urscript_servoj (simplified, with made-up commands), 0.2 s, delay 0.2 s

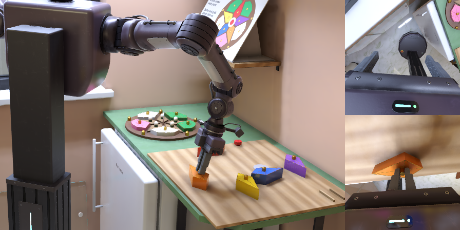R joints 70 131 -112 121 -63 3 -50, 72 -469 63, -15 20 -97, -81 -59 0, 11. L joints -9 139 43 124 -76 53 154, 358 216 415, 0 0 -100, 0 -100 0, 110. Torso joints 843. Base. Camera -1447 -763 755, 92 24 -32, 27 -96 5
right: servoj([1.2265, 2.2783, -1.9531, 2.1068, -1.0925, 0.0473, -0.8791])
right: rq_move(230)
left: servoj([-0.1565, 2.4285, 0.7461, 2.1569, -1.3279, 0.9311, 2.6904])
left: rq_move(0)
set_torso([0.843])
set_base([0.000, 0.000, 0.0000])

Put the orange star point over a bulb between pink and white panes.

right: servoj([1.1527, 2.3525, -1.7530, 2.2175, -1.1928, 0.1311, -0.8126])
right: rq_move(255)
left: servoj([-0.1580, 2.4290, 0.7449, 2.1558, -1.3273, 0.9301, 2.6895])
set_base([0.000, 0.000, 0.0001])
